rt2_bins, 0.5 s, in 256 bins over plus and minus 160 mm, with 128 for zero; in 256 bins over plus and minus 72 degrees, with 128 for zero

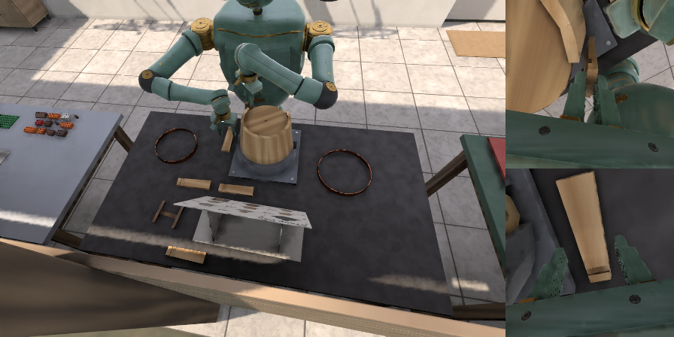R 365 -122 53, 0 0 -100, 0 -100 0, 56. L 347 -4 250, -7 -7 -100, -70 -71 10, 11. Base. Camera 1078 182 943, -51 -14 -85, -17 98 -6

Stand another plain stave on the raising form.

0 129 129 110 128 128 129 126 133 136 123 128 128 126 255 128 128 128
